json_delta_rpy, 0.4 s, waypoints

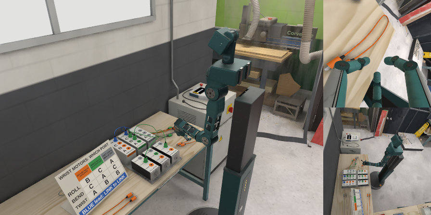R 371 -191 108, -24 -66 -72, -94 -4 35, 39, tips 0 -28 152, 24 14 152, -24 14 153. Base. Camera -489 1187 1252, 56 -68 -48, -78 -63 -2

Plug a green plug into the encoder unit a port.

{"arm": {"position": {"x": 0.1, "y": 0.0, "z": 0.2}, "thumb": {"thumb_x": 0.0, "thumb_y": 0.5, "thumb_z": 0.1}, "index": {"index_x": 0.4, "index_y": 0.0, "index_z": 0.1}, "middle": {"middle_x": 0.1, "middle_y": 0.1, "middle_z": 0.0}}, "base": {"forward": 17.2, "left": 0.0, "turn_left": 0.0}}
